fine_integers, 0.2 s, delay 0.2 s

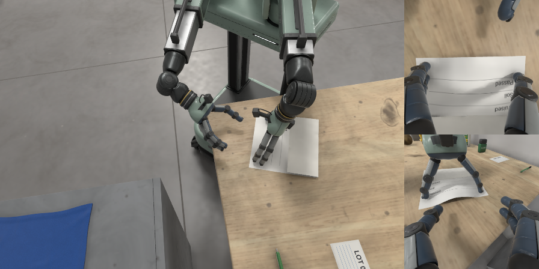R 526 259 954, -10 89 -44, 98 15 10, 106, tips 0 -63 145, 12 61 146, -12 61 146. L 465 345 911, 13 -28 -95, -93 -37 -2, 126, tips 0 85 140, 12 -80 143, -12 -85 141. Camera 969 571 1770, -39 -39 -83, -61 79 -8
52623,25878,95424,-13571,-16950,-9649,10618,0,-6252,14522,1152,6065,14648,-1152,6087,14648,46512,34505,91084,24481,-16560,3997,12610,0,8461,14037,1152,-8016,14310,-1151,-8486,14092

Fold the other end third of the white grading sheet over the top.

52631,25865,95397,-13570,-16949,-9644,10652,0,-6241,14529,1152,6034,14617,-1152,6059,14615,46649,34458,90906,24429,-16639,4030,12483,0,6761,14937,1152,-7613,14533,-1151,-7323,14788
